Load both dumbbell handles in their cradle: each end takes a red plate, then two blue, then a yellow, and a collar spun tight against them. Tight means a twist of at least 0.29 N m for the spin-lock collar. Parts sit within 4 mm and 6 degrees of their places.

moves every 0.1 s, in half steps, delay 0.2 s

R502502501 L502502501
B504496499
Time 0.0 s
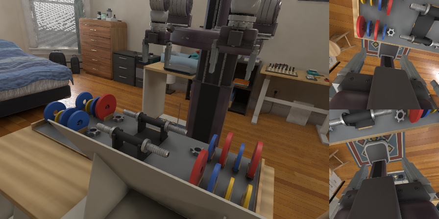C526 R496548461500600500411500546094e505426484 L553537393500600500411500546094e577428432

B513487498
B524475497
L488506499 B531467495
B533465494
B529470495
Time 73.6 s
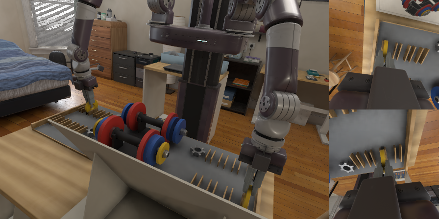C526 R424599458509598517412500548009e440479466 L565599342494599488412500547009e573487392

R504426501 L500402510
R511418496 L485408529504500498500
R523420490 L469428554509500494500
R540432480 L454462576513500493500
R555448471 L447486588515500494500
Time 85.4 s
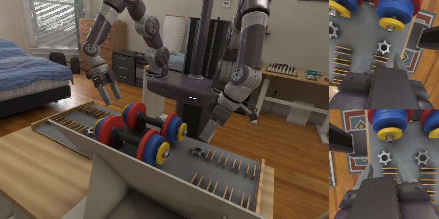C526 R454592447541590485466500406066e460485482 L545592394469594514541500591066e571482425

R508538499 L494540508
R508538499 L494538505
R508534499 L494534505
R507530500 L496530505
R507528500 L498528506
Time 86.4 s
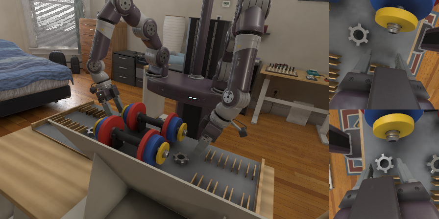C526 R458609446541590485466500406066e454495474 L542609396469594514541500591066e567493414

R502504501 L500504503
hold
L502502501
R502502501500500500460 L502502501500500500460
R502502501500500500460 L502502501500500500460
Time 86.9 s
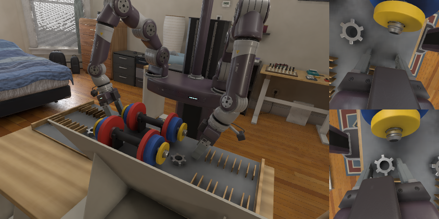C526 R459611446541590485466500406066e454496473 L542611396469594514541500591066e566494413

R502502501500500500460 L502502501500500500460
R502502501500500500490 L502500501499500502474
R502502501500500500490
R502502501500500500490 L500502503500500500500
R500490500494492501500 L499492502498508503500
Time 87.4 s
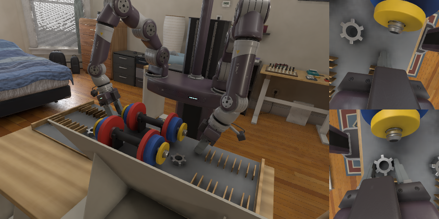C526 R459611446541590485466500406052e454496473 L542611396469594514541500591000e566493413

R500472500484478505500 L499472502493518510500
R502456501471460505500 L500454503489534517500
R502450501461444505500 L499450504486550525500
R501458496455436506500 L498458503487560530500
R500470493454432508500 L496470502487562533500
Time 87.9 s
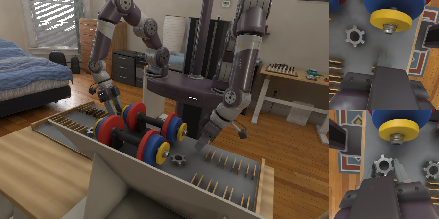C526 R459604446542589480486485402052e456491478 L541604396463592515556509582000e570489418

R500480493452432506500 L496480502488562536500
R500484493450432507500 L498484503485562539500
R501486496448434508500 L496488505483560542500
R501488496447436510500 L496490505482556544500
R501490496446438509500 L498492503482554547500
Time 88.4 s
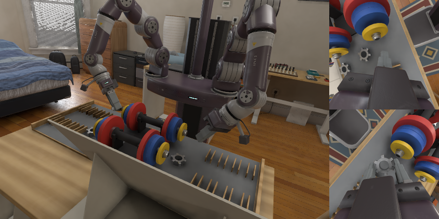C526 R459597444551581472544447427052e455491481 L540597397448580529583540539000e575492414

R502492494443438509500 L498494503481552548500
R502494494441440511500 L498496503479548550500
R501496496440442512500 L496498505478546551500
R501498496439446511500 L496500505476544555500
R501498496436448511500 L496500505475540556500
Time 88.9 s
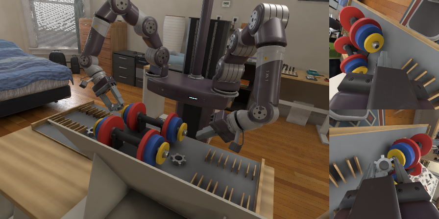C526 R459595442562570465573432493052e450495482 L539594397435561544565576491000e579502405

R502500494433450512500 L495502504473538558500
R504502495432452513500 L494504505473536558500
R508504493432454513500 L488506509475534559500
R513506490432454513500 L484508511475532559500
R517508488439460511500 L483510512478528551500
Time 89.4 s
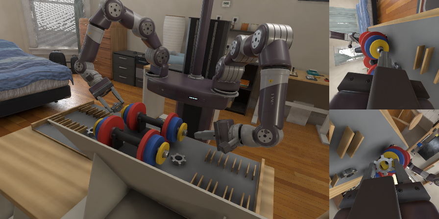C526 R459594441572556458567459561052e444503481 L538594398428537558512589457000e580515397

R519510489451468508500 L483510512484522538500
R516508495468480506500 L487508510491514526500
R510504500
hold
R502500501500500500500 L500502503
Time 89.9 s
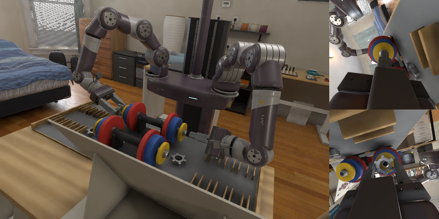C526 R463596438580544459547496588052e441509478 L534596400430521569471579446000e576525394

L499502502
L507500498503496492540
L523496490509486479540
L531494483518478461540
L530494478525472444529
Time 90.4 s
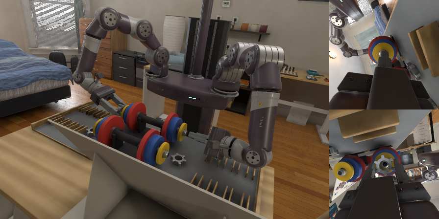C526 R463596438580544459547496588052e441509478 L535596400430522567475581447022e578523394

L517494475527470432500
R499502502 L501496476528470428500
L489498479525468428500
L484498478524464430500
L480498480522460431500
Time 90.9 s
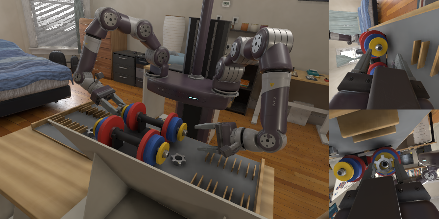C526 R463596438580544459547496588052e441510478 L539594394433547557535588468066e578510400

L480498480520454435500
L477498480519448439500
L479498481517444442500
L479500481515440448500
L479500481511438453500
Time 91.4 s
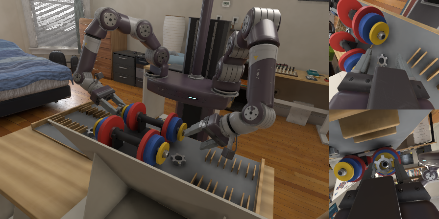C526 R463596438580544459547496588052e441509478 L533594388448573544584554508066e570499408

L479502481510434457500
L478502483508432460500
L479506484508430463500
L483512487509426469500
L487520490509432474500
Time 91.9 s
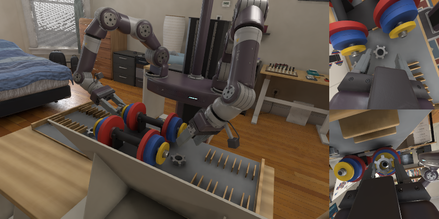C526 R463596438580544459547496588052e441509478 L527594383461589525577516562066e563493414

L494526495507448480500
L498522499504468488500
L500512503501484496500
hold
L502502501500500500500
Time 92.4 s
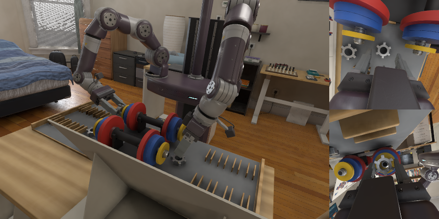C526 R463596438580544459547496588052e441509478 L525599381469594514543500591066e559493415

hold
hold
L499518502
L496534505
L494542505
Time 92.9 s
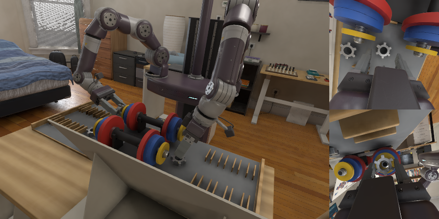C526 R463596438580544459547496588052e441509478 L525599381469594514542500591066e559494415

L496542505
L496540502
L496534502
L498520503
hold
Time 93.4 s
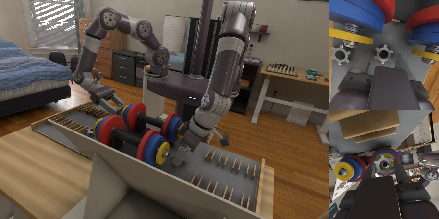C526 R463596438580544459547496588052e441509478 L523609382469594514542500591066e556500410

hold
hold
L502502501500500500460
L502502501500500500460
L502502501500500500460
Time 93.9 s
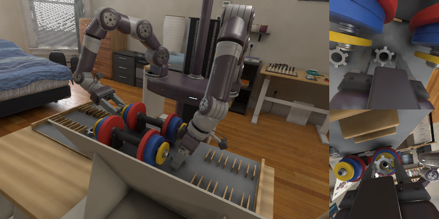C526 R463596438580544459547496588052e441509478 L523611382469594514542500591065e556501410

L502502501500500500490
L502498501500500500490
L502478501496500502490
L503456502494506505500
L512444507490528513500
L520448510490552520500
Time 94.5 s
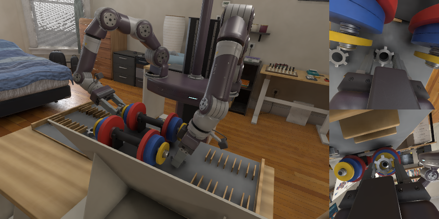C526 R463596438580544459547496588052e441509478 L523608382468594513542502591053e557497413

L523464513491566526500
L523480513492570527500
L525488514491568531500
L523490515490566536500
L522490517488566541500
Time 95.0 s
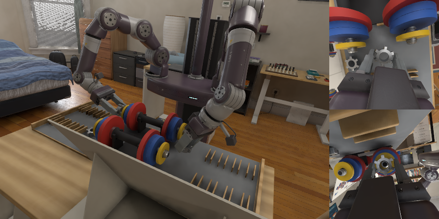C526 R463596438580544459547496588052e441510478 L527598385459588524578521558053e565495413

L519492517486564545500
L518494519484560548500
L518494519483558552500
L518494519481554554500
L515496519479550557500
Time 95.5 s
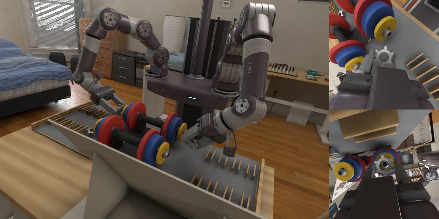C526 R463596438580544459547496588052e441509478 L533595389446573541582558505053e571501407

L513498520478546561500
Re503498502 L513498520477544563500e523538467
L511500521476538565500
L509502522476534567500
L505504524475530569500
